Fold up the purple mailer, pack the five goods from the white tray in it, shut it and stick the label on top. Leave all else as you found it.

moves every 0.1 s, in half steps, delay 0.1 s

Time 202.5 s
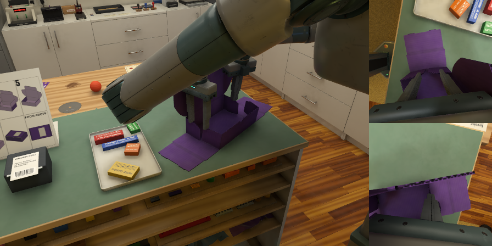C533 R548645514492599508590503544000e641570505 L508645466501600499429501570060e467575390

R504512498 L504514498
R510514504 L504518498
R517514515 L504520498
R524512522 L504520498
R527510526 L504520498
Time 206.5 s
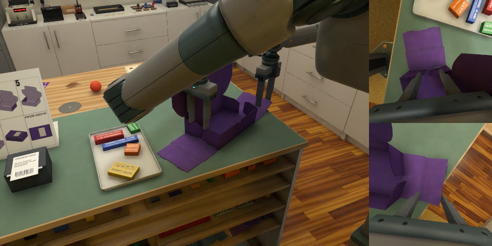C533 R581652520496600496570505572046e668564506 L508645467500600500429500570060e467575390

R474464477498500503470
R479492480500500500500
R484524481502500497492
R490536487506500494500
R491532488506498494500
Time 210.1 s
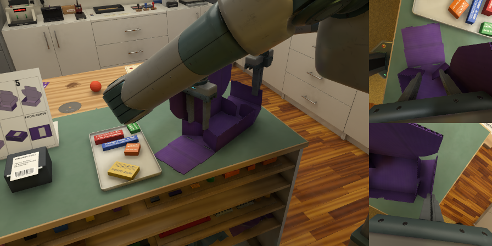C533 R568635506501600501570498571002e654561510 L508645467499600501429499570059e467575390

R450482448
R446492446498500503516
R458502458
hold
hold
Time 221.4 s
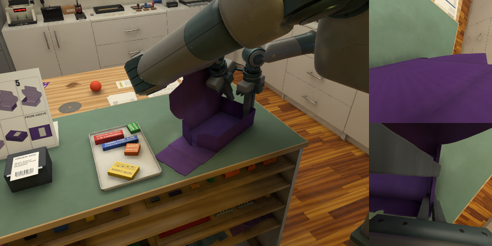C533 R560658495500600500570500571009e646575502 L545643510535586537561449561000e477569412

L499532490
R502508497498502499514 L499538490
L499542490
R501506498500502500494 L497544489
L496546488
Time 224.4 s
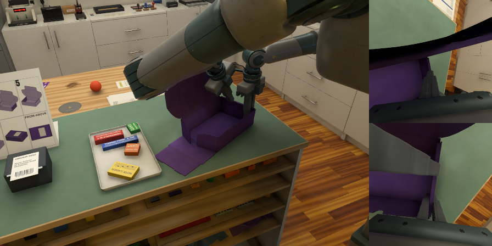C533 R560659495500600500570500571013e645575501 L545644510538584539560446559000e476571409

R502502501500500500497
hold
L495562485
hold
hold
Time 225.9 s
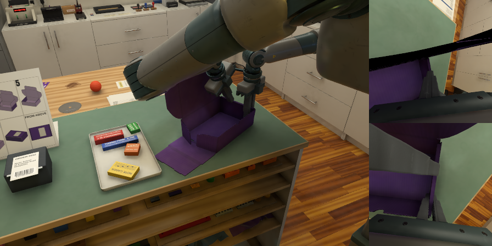C533 R560659495500600501570500571010e645575502 L545644510538584540560445559000e476571409

R500504500498500499495
hold
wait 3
R498504499500502500515 L497546486
R498504499500502500508 L497530489
L499506490
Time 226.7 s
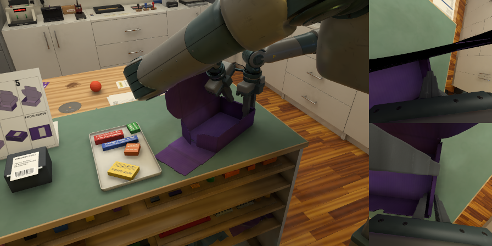C533 R560659495500600500570500571016e645575502 L545644509537584539560446559000e476571409

L499486490
L499480490
hold
R503500495500500500500
R503502495
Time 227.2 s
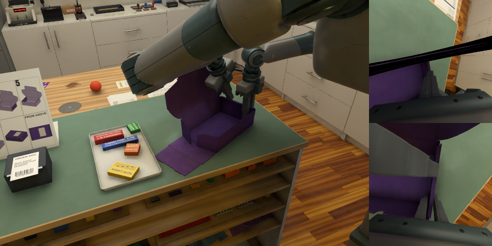C533 R560659495500600500570500571017e646575502 L544641509535586536561449561000e475568411

hold
L502504497
hold
hold
R503504495
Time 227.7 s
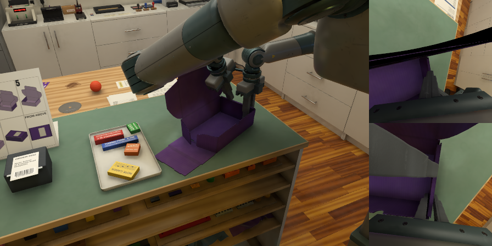C533 R560659495500600500570500571017e646575502 L544641509535586536561450561000e475568411

hold
hold
hold
R501502498500500500513
R501500498
hold
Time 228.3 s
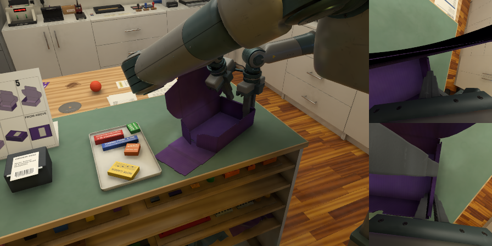C533 R560659495500600500570500571030e646575502 L544641509535586536561450561000e475568411

hold
hold
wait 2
R500502496500498500470 L482486456495500504514
R499502494500496500500 L460474417492500509522
L435472385488500512500
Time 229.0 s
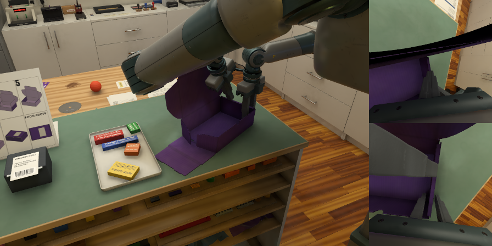C533 R560659495500600500570500571014e646575502 L543640506534587535561451562022e472566408

L424482376488500512509
L415496378488500512500
L414504379489500510510
R499506497 L415506382488500509500
R501510498 L416506381487500511510
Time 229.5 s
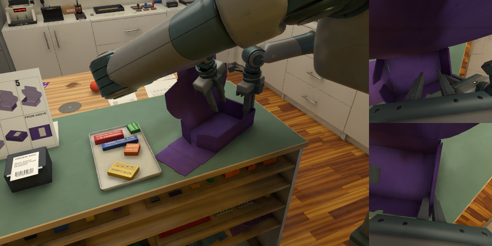C533 R560659495500600500569500572009e646575502 L526637481527592529565461566041e457561389

R502514497 L415506382487500511500
R502516497 L415508382488500512510
L414512384488500512500
R502518497 L418518384487500511509
L430538384484500514500
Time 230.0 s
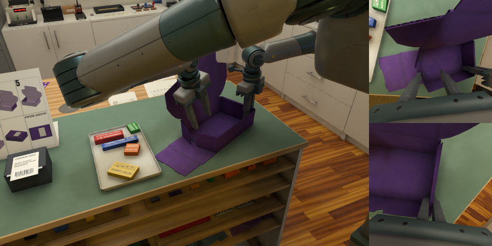C533 R560659495500600500569500572009e645575502 L505638454519596520567472569069e448554369

L446562385481498516509
L460582386480498518500
L466590395480498518500
L475592419483500516500
L485588448
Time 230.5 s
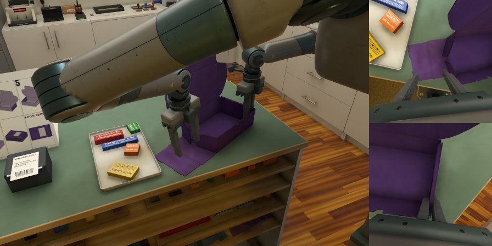C533 R560659495500600500569500572009e645575502 L496651433508599509568488572078e447556357

L494568475
L497546489498500503504
L501526498
L503516502499500502497
L507514507
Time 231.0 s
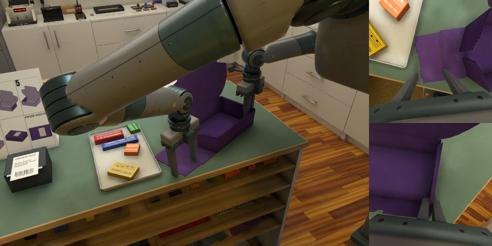C533 R560659495500600500569500572009e645575502 L494662429504600505569494572082e449560358

L513512513
L518512516
L521510520505500496500
L524508522
L522506521
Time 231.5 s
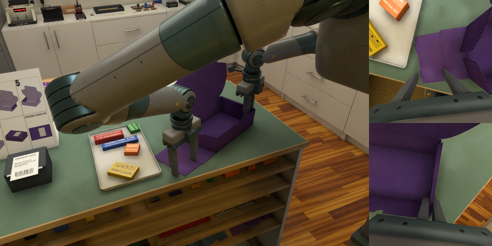C533 R560659495500600500569500572009e645575502 L495663429502600503569497572083e450561361

L519504519
L515500514
L512496512
L511490509506500494507
L513486510
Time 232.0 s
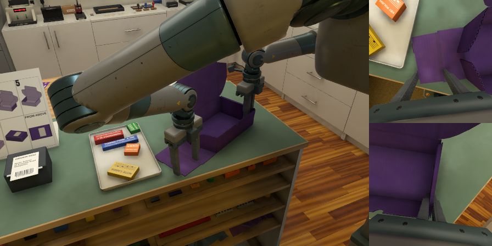C533 R560659495500600500569500572009e645575502 L496662431503600503569496573083e450561361

L514482508
L515478509
L516472512
L519468514
L522466518504502498490
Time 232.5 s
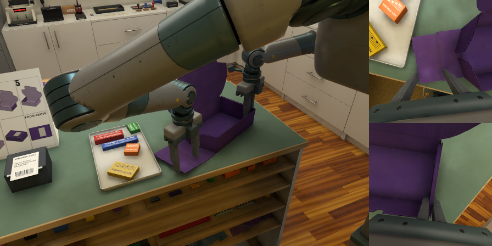C533 R560659495500600500569500572009e645575502 L496658431503600504568495573083e449560361

L526462523
L532458529505502496465
L532458532
L538470533507502493460
L536506529505502496467
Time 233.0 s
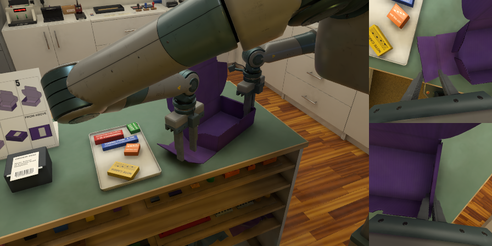C533 R561659497501600501569499572009e646574502 L497648433501600502569498573041e448556365

L533542527502502497478
L526562518500500500500
L523568516498502499500
R503502507500500500500 L487470494502500501506
hold
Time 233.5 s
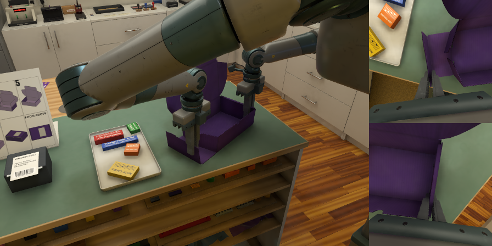C533 R560659496500600501569499572009e646575502 L502653437500600500569500572011e451560371

hold
L501488491501500498500
hold
hold
R504504498 L504500500
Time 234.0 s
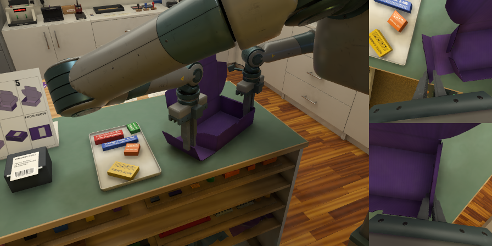C533 R560659497500600500569500572009e646574502 L499645435500600501569499573016e448556368

L507500504497500501500
R503506495 L509498505
R502508497 L511498509
R502510497 L513500510498500499500
R502512497 L513502510
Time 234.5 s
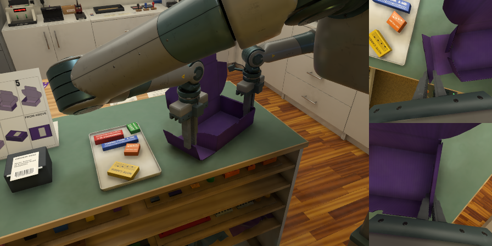C533 R560659497500600501569499572009e646574502 L500645437500600500569500573017e449556370

R502514497 L513502510
L513504510
L513504510
L512506507
L509510505
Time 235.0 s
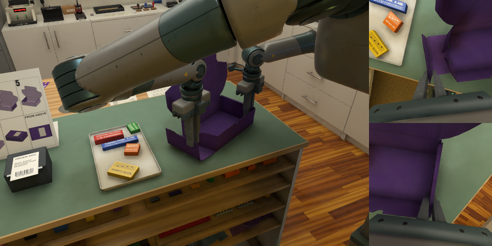C533 R560659497500600501569499572009e646574502 L502645439501600500569500573017e450557373

L506514501
L504518500
L503518499
L503518499
L501518498
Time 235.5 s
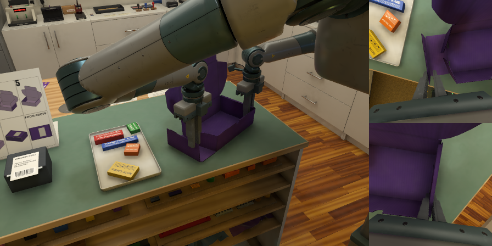C533 R560659497500600501569499572009e646574502 L503647440500600500569500573017e451559374

L502516497500500500492
L499514494
L496512491
L495512490500500500492
L495510490
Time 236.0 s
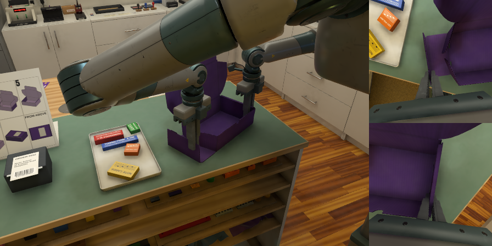C533 R560659497500600501569499572009e646574502 L502650439500600500569500573003e451560373

L495510492
hold
L497508493
hold
hold
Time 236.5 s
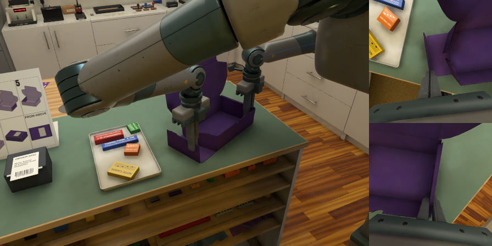C533 R560659497500600501569499572009e646574502 L502650439502600501569498572002e451559371

L500494496498500503500
L501480498
L503468499
L503462502
L507460504
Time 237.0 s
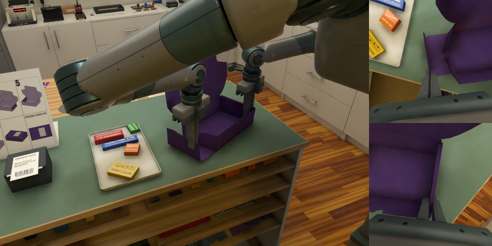C533 R560659497500600501569499572009e646574502 L502647439501600500569499572002e450558372

L511456509
L516454512
L522454521
L529454529
L536456536
